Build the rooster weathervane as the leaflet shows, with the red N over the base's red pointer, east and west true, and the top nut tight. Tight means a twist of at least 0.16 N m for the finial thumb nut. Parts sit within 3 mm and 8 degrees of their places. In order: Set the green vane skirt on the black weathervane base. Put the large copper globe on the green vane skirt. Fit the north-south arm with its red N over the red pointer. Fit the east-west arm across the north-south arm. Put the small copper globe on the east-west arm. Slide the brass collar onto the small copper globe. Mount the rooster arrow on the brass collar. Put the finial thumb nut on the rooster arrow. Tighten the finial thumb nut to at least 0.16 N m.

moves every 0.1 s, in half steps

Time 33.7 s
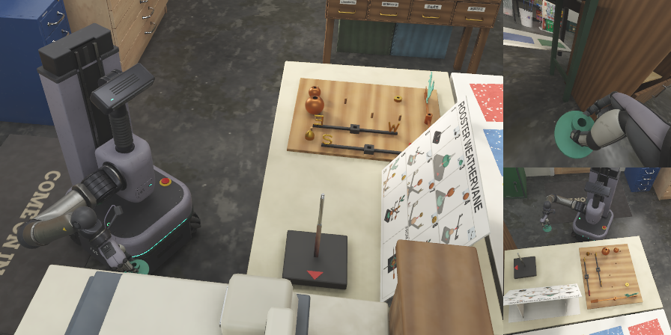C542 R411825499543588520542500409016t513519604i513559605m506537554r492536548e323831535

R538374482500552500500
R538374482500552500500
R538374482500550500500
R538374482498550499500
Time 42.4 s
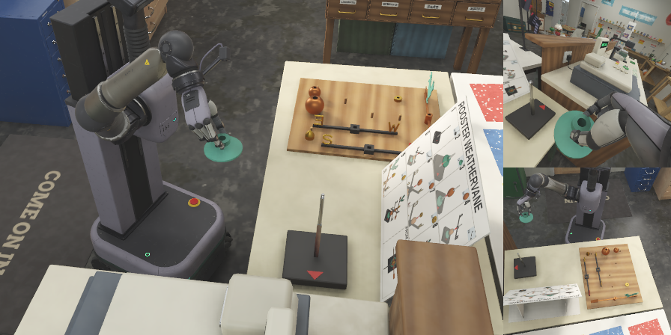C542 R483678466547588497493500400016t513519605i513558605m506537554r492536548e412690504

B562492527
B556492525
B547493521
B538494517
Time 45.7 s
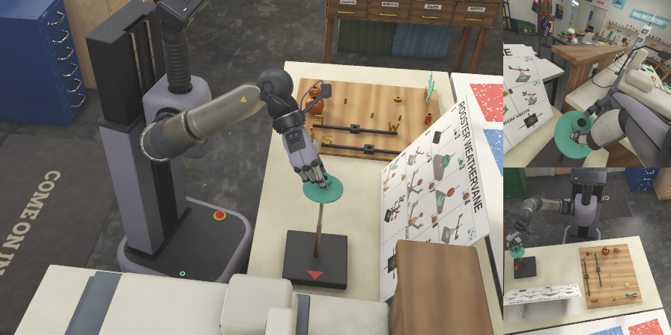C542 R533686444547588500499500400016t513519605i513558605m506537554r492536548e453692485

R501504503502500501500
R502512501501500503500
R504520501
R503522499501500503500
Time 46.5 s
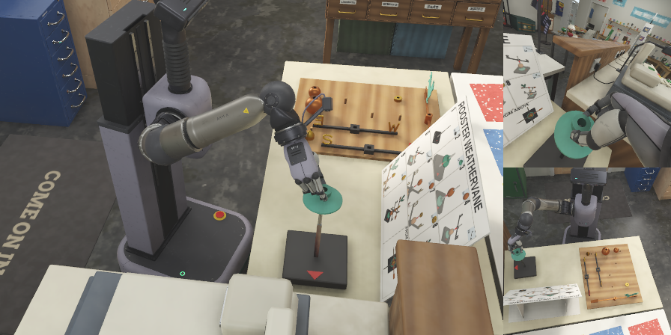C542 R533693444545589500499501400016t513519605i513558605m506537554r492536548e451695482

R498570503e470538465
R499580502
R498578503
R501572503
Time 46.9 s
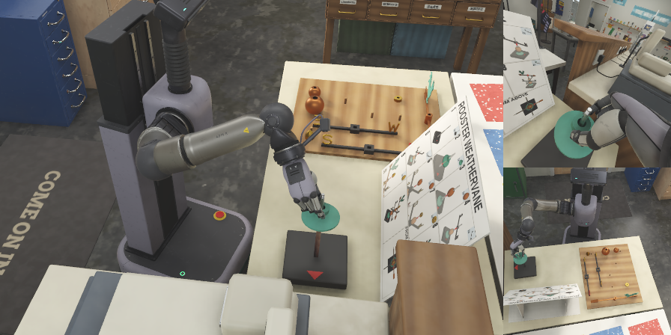C542 R533706444546589500499501400016t513519605i513558605m506537554r492536548e446701477

R499570504
R501576503
R499584502
R499590502
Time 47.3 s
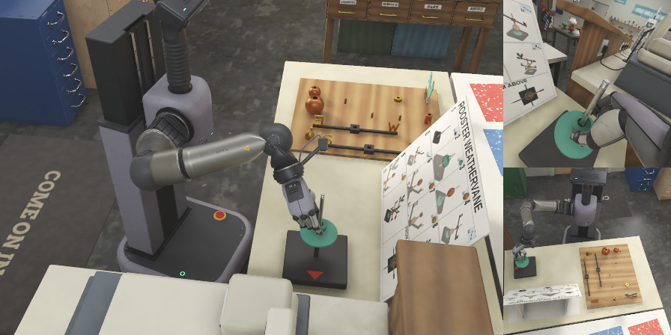C542 R533721444546589500499501400016t513519605i513558605m506537554r492536548e442706474

R498590503e480542479
R499586504
R501572503
R501554503
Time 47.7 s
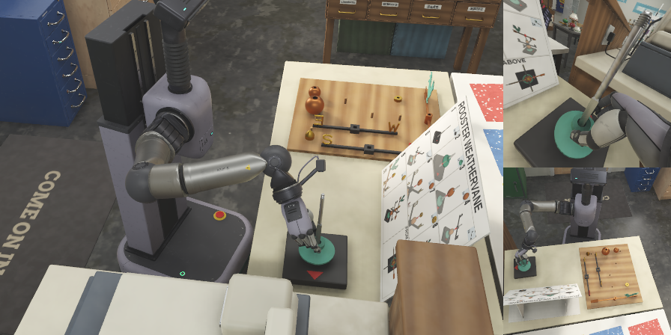C542 R533735444546589500499501400016t513519605i513558605m506537554r492536548e439713471

R499530502
hold
R499502502
hold
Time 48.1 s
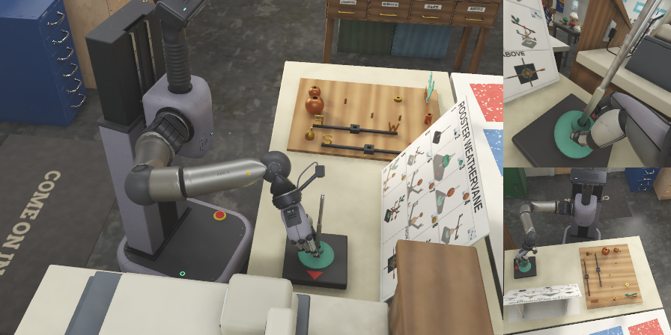C542 R533738444546589500499501400016t513519605i513558605m506537554r492536548e438714470

hold
Rt501506499i501494499
Rt500502500i500498500
Rt500499500i500501500
Rt500498500i500502500
Rt500497500i500503500
Rt500496500i500504500
Rt500492500i500508500m500499504r500499503
Rt500494500m500499506r500499504
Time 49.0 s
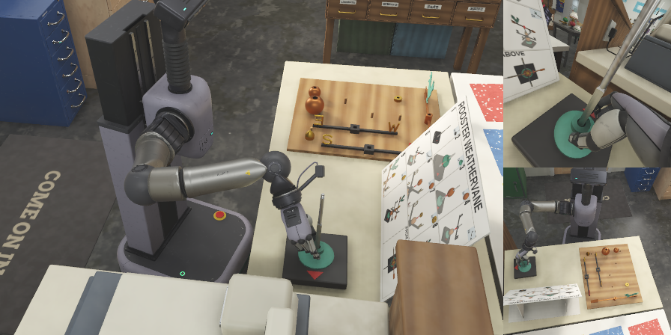C542 R533738444546589500499501400022t513515605i512563605m506537554r492536548e438714470

Rm500499506r500499505
Rm500500505r500499505
hold
hold
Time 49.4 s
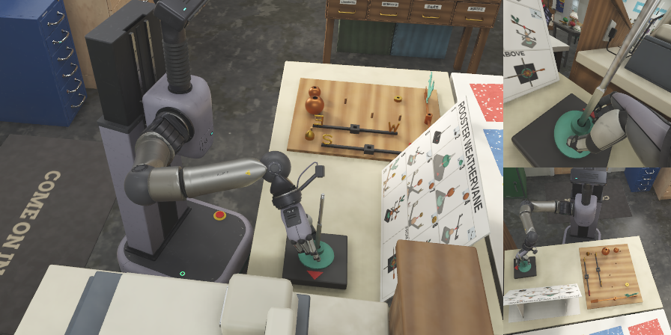C542 R533738444546589500499501400030t513510605i513568605m506536561r492534555e438714470

R498496503r500500501
R486486503m500500501
R469474503
R451456505
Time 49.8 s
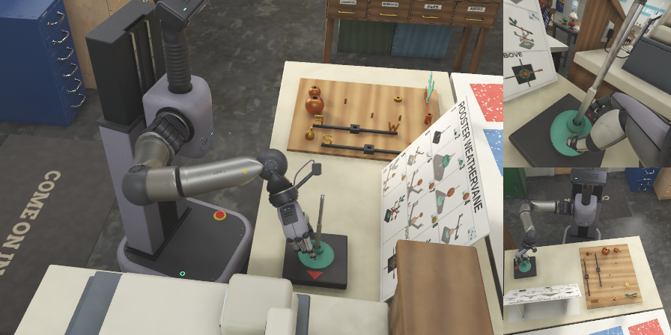C542 R530735444546589500499501400030t513510605i513569605m506536562r492534555e437714470

R439444512500498500500t500497500i500503500
R447440536500490500500
R464444567500480500500t500496500i500504500
R492454601500470500500t500495500i500504500
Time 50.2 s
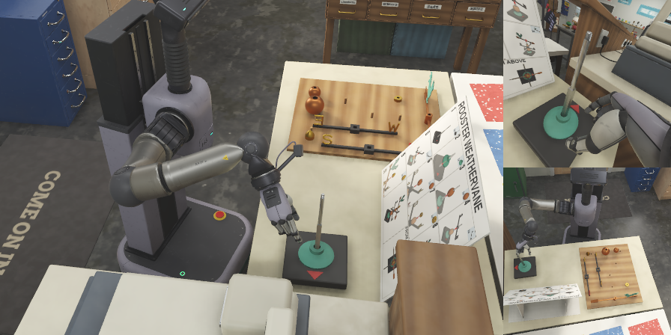C542 R522726451546589503506501400035t513507605i512572605m506536562r492534555e430715470

R514462623500464500500i500504500
R528470634500462500500t500494500i500506500e514478507
R533472638500460500500
R535474637500460500500t500493500i500507500
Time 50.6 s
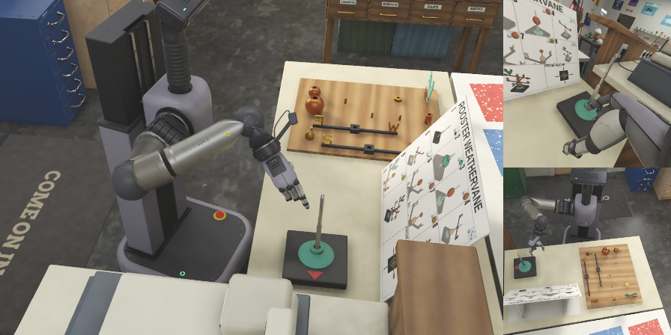C542 R525721470545589512525500403043t512501605i512578605m506536562r492534555e431711471

R534474639500460500500
R534476639500460500500t500494500i500506500
R531478639501458498500t500495499i500504499e540464520
R530482641501458498500t500496499i500504499e543466519
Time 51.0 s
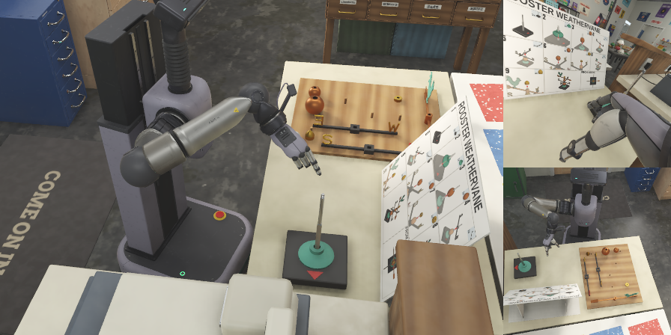C542 R532717496540589523549500413055t512494604i512585605m506536562r492534555e437704474

R530488641501458498500t500496499i500504499e545466523
R529492643500458500500e550464526
R526496643502458501500e552466530
R525502642502458501500e554470531
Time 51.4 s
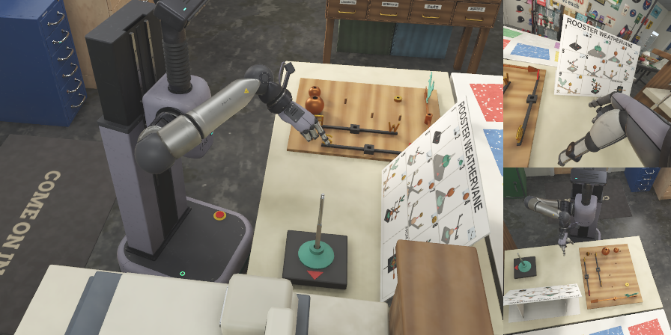C542 R536716517534589530566500425060t512490604i512589604m506536562r492534555e445698479

R524506644503460499500e557472534
R522510643501460498500t500499500e559474537
R521514644501460498500e564476541
R519516643501458498500e566480545
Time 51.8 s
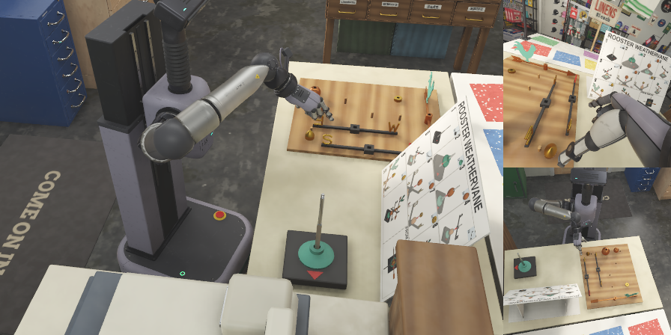C542 R540718544526589539583500445061t512489603i512589604m506536562r492534555e455694485

R519516643501458498500e570482550
R519516643501458498500e571486555
R520518642500460500500e572490561
R518524630502464501500e569496559
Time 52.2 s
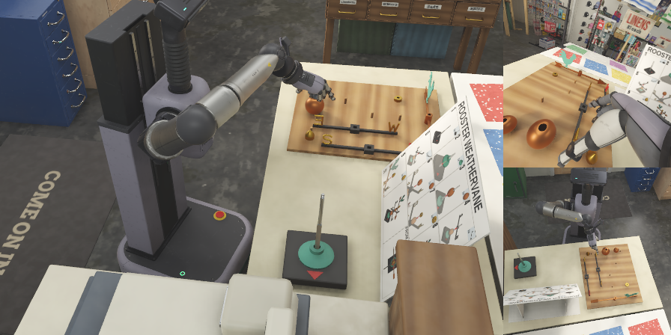C542 R542720565517589543593500463061t512489603i512589604m506536562r492534555e467691494

R516534612502468501500e562502551
R510540579503478499500e544508535
R506542545501488498500e528510516
R502530518
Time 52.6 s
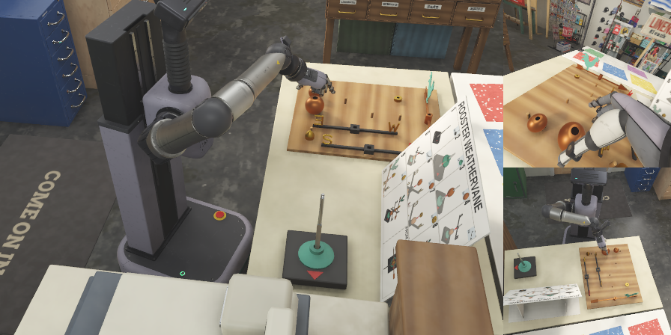C542 R544727580510588546597500478061t512489603i512589604m506536562r492534555e476691501

hold
hold
R499500502
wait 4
R500500500
hold
R501500498
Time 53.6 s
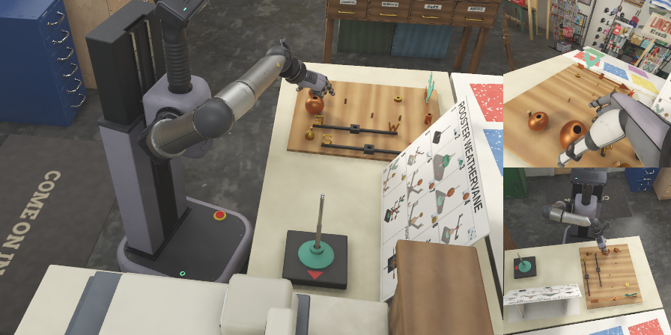C542 R544729581510588546597500478061t512489603i512589604m506536562r492534555e476692501

hold
R500500500
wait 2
Ri501500500
Ri503500500m499501509
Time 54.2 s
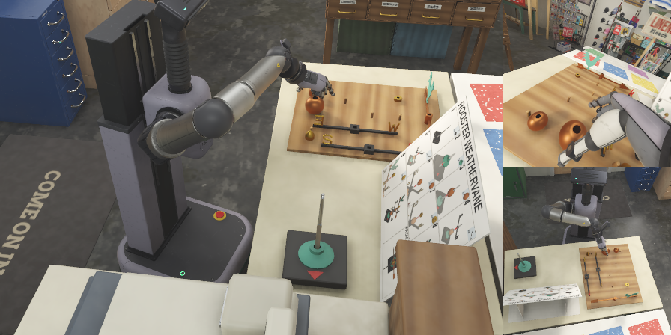C542 R544729580510588546597500478060t512490603i513588604m506536563r492534555e476692501

Ri505501500m498511528
Ri506502500m499537540
Ri505503499m500549533
Rm501542516
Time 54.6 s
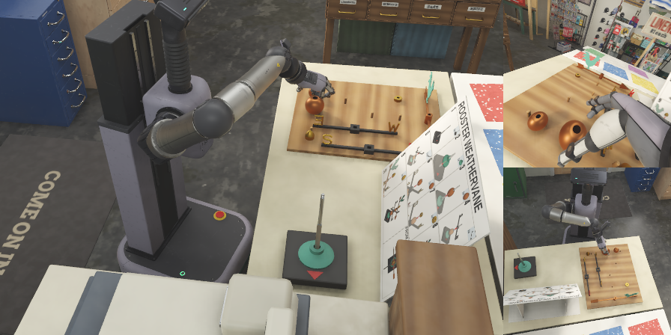C542 R544729580510588546597500478079t512490603i519587605m504574606r492534555e476692501

Rm502524502
Rm501509499
hold
R499508502t500504501i500498500m500496500
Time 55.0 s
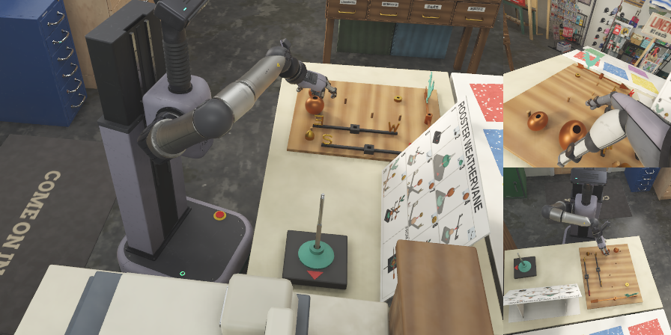C542 R544729580510588546597500478081t512490603i520586605m505589605r492534555e476692501

R499522502500498500500
R499538502t500506501i500498500m500495500
R500548500t500505501i501501499m500496500
R500550500t500503500i501502499
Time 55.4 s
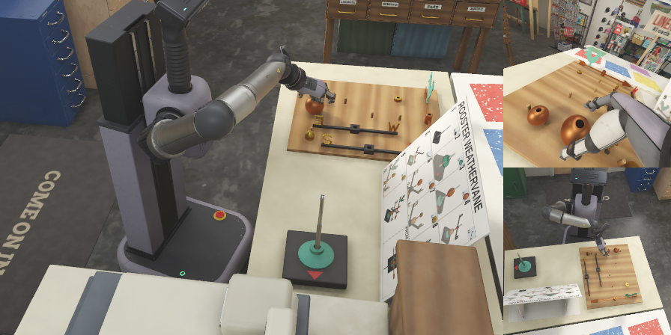C542 R544735580510588546598500479073t512496605i520580607m505583605r492534555e477693501

R500546500i500505499m500501500
R499534502t500504501m500498500
R499520502t501500500m500499500
Rt500499500i500500499
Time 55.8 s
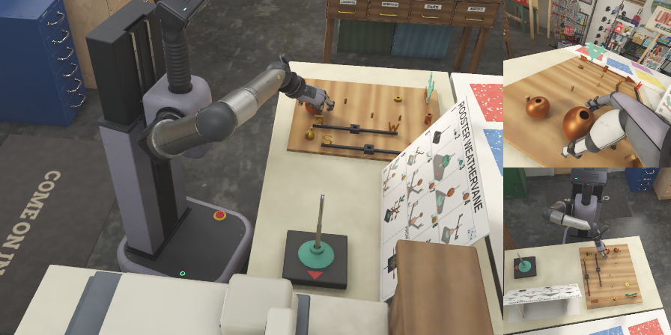C542 R544740580510588546598500479072t513498605i519584606m505582605r492534555e478694500

hold
Rt500504500i500499499m500495500
Rt500504500i501502499
Rt500504500m500495500
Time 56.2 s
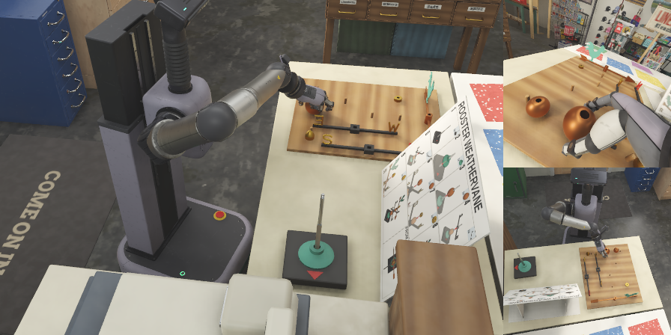C542 R544741580510588546598500479065t513501605i520579607m505578605r492534555e478694500

Rt500503500i501508498m500495500
Rt500503500m500495500
Rt500503500m500495500
Rt500503500m500495500
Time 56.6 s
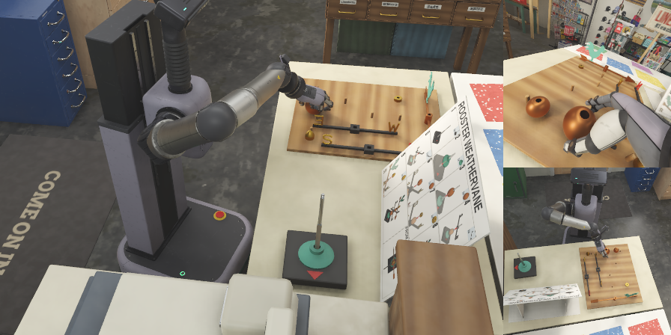C542 R544741580510588546598500479063t513504605i520587605m505572605r492534555e478694500

Rt500503500m500495500
Rt500503500m500495500
Rt500499500m500499500
Rt500505500i499497501m500498499
Rt500510500i499495502m500496499r500500498
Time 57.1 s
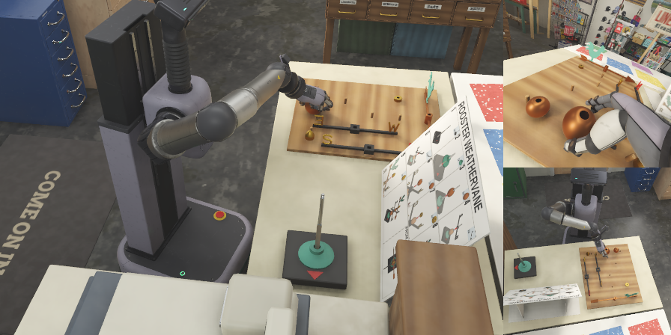C542 R544741580510588546598500479062t513504605i520587605m505570606r492534555e478694500

Rt500513500i499494502m500494499
Rr500500497
Ri500496500m500491498
Rr500500498
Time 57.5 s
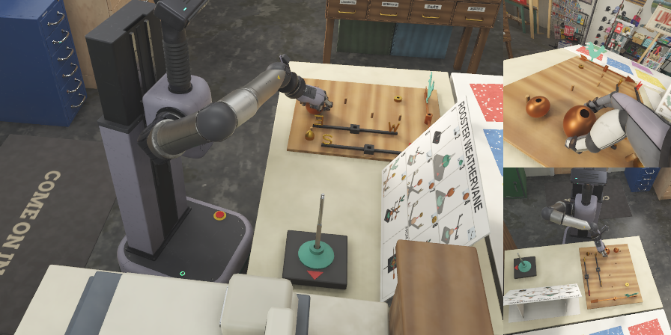C542 R544741580510588546598500479055t513508605i519580607m505571605r492534552e478694500

Rr500500498
Rr500500498
hold
Rt499510499r500500498
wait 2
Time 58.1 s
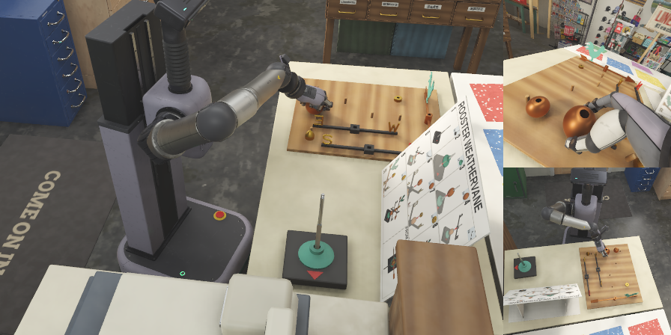C542 R544741580510588546598500479053t513507605i519576608m505570605r492534549e478694500

Rm500492499r500501498
hold
hold
Rt500511499m500490498r500501499
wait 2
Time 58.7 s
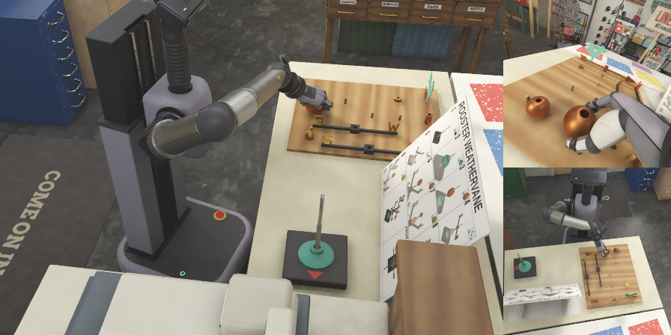C542 R544741580510588546598500479053t513508605i519576608m505570605r492536547e478694500

hold
hold
R499482502e499502497
R500462500
R499440497500502500500
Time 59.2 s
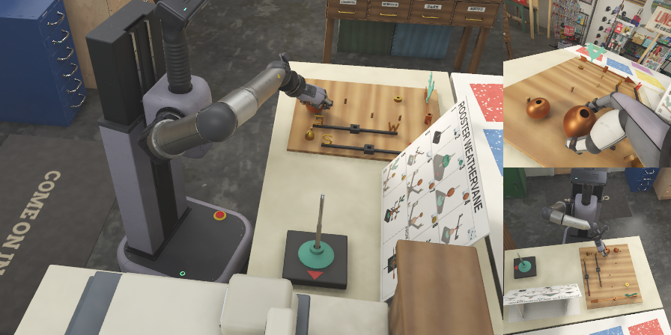C542 R544739580510588546598500479053t513508605i519576608m505570605r492536547e478694500

R498428492500504500500
R496420473500510500500
R494414452500518500500e464482485
R492406430500524500500e454484479
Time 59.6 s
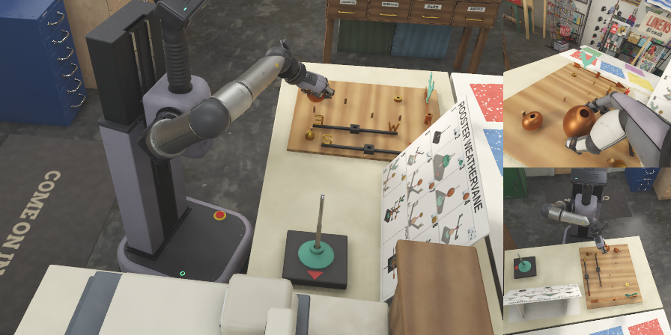C542 R544726576512588546596500474053t513508605i519576608m505570605r492536547e473691499

R489398416500530500500e450482478
R489396408500532500500e447482481
R489394406500534500500e451480486
R489394406500534500500e455480491
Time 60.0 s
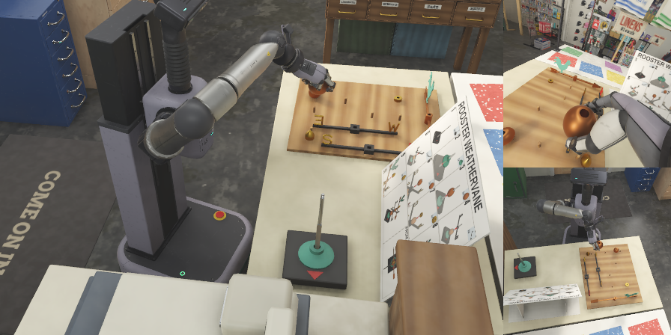C542 R543709562520588543590500457053t513508605i519576608m505570605r492536547e465688496

R490394404500536500500e461480498
R489400401497536501500e464482500
R488410396497536501500e467486502
R488426386499536502500e467492495
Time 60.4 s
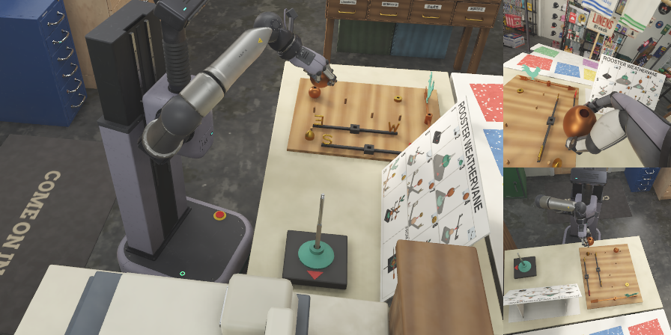C542 R541694547527588538581500442053t513508605i519576608m505570605r492536547e459685495

R487440376500536500500e467498488
R487462368500536500500e467506478
R488478364498536499500e467512473
R486492363498536499500e470518470
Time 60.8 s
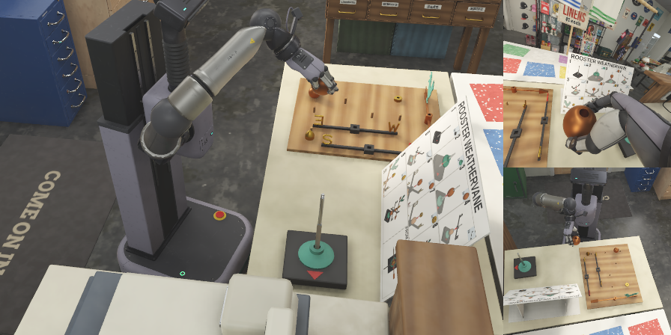C542 R539684523535588531565501424053t513508605i519577608m505570605r492536547e453685492

R487498361498536499500e472520469
R486502360499536502500e476520472
R487502361499534502500e479518474
R487504361499534502500e483518479
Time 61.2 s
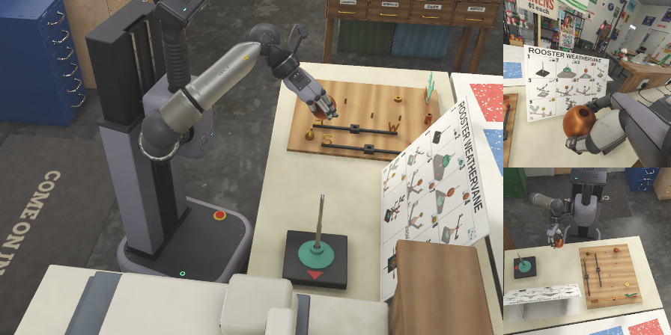C542 R538684502540588524551500414053t513508605i519577608m505570605r492536547e449689487

R488502364500534500500e488516482
R486502363500536500500e493514486
R486502363498536499500e499512487
R487502361498536499500e506510492
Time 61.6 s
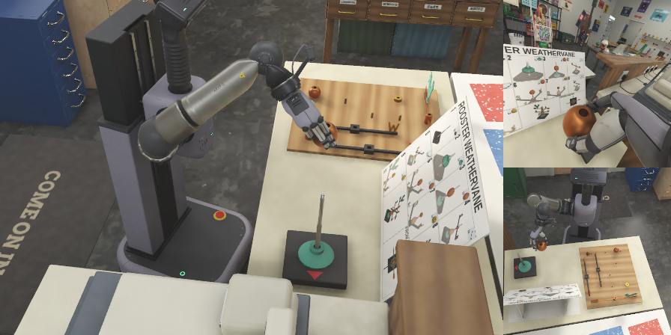C542 R535685475545588515530501405053t513508605i519577608m505570605r492536547e447691485

R488502364497534501500e513508495
R490502372499532502500e522506500
R491502385499528502500
R491500410498524499500
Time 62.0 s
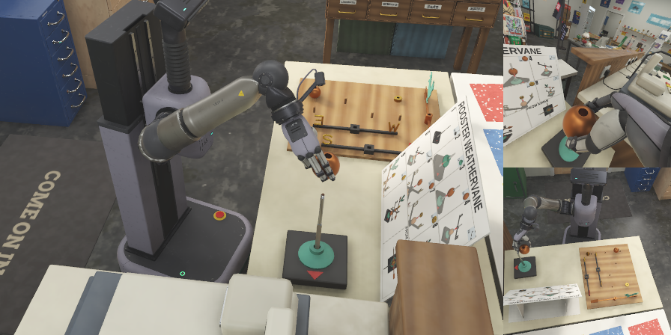C542 R534686452546589507512501401053t513508605i519577608m505570605r492536547e450692484

R494498433498518499500
R496498463
hold
Rt499510499i500500499r500501500
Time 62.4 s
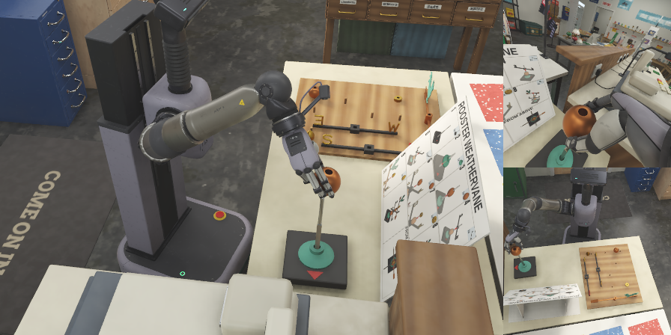C542 R533686443547588503505501400053t513508605i519577608m505570605r492536547e453693485

hold
hold
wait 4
R501496503
hold
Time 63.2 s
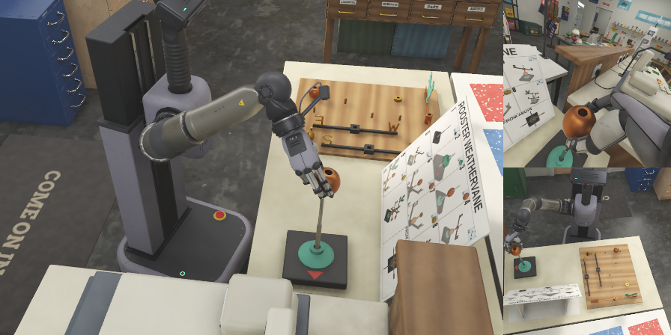C542 R533686443547588502504500400052t512508604i519575608m505570605r492537547e453693485

Rt500512499m500490499
hold
R499498504
hold
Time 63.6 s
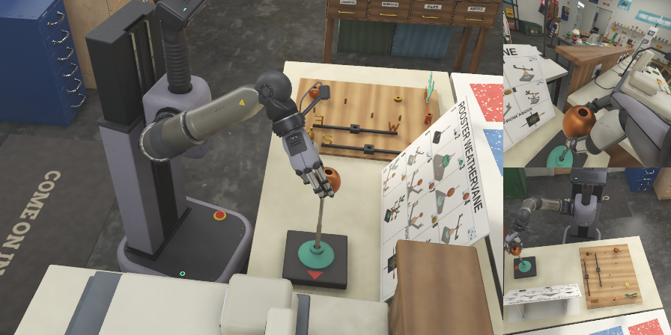C542 R533686443547588502504500400052t512508604i519575608m505570606r492537547e453692485

hold
R498500503499500497500
R498502503499500494500
R497504505498500492500
